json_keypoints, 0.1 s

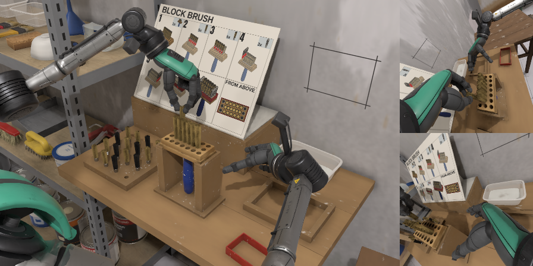R 615 -166 146, -19 86 -47, 98 13 -17, 96, tips 15 -12 123, 21 106 124, 4 106 125, -12 107 122, -28 104 102. L 598 -8 244, -4 -1 -100, -52 85 1, 5, tips 15 -37 125, 24 -57 125, 6 -55 125, -10 -43 56, -22 -42 51. Base. Camera -27 -575 692, 66 54 -53, 63 -78 -1
{"right": {"points": [637.9, -269.0, 202.7, 558.1, -172.9, 156.3, 671.4, -158.4, 136.4], "thumb": [15.0, -12.0, 123.1], "index": [21.1, 105.7, 124.2], "middle": [4.0, 106.2, 125.3], "ring": [-12.5, 106.7, 121.6], "little": [-28.1, 104.4, 102.2]}, "left": {"points": [602.1, -7.1, 364.0, 591.2, 2.3, 244.3, 604.1, -18.6, 244.0], "thumb": [15.1, -36.8, 124.6], "index": [24.2, -57.1, 125.3], "middle": [6.0, -55.5, 125.5], "ring": [-10.2, -42.6, 55.7], "little": [-22.0, -41.6, 50.9]}, "base": [0.0, 0.0, 0.000]}

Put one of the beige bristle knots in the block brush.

{"right": {"points": [637.9, -268.9, 202.7, 558.0, -172.8, 156.3, 671.4, -158.3, 136.4], "thumb": [14.9, -11.9, 123.1], "index": [21.1, 105.6, 124.3], "middle": [3.9, 106.2, 125.3], "ring": [-12.6, 106.7, 121.6], "little": [-28.2, 104.3, 102.2]}, "left": {"points": [602.5, -7.4, 364.8, 593.6, 1.2, 245.0, 601.8, -17.0, 244.8], "thumb": [16.7, -47.6, 121.3], "index": [22.6, -50.1, 122.7], "middle": [5.9, -51.5, 123.5], "ring": [-10.7, -42.1, 56.2], "little": [-21.4, -40.8, 51.5]}, "base": [-0.1, 0.0, 0.000]}
